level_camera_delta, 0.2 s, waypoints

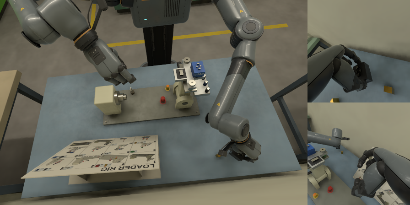R -105 405 277, 34 93 16, 43 0 -90, 17, tips 17 23 107, 26 69 109, 6 44 75, -13 40 66. L 324 684 55, 2 100 -1, -88 2 47, 27, tips 15 -16 124, 26 -74 125, 6 -45 63, -14 -42 57. Base. Camera 752, -5 92 40, 100 5 0

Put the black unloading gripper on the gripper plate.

R500500500500500500499t500500500i500500500m500500499r500500500 L493466511501505500485t503478496i498521495m500500500r500500500
